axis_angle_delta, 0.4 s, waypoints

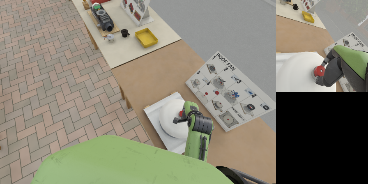R 388 -157 195, 0 0 -100, 100 -1 0, 20, tips 17 23 124, 14 73 126, 6 44 70, -10 41 62. Base. Camera 111 17 878, 44 12 -89, 26 -96 0

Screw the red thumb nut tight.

position: 0.0 0.0 0.0; gripper: 1.2; thumb: -2.2 0.7 0.0; index: 2.1 -0.7 0.0; middle: 0.0 0.0 0.0; ring: 0.0 0.0 -0.1
